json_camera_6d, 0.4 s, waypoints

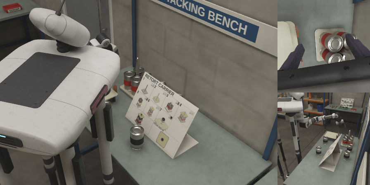R -162 -188 1945, 17 47 86, 58 -75 30, 95. Base. Camera 2040, 0 -80 -60
{"arm": {"position": [-0.162, -0.188, 1.945], "rotation": [-0.794, -0.454, 0.405, 0.584, -0.755, 0.298], "gripper": 0.095}, "base": [0.000, 0.000, 0.000]}

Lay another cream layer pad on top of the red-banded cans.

{"arm": {"position": [-0.213, -0.176, 1.911], "rotation": [-0.581, -0.751, 0.315, 0.786, -0.617, -0.022], "gripper": 0.055}, "base": [0.000, 0.000, 0.000]}
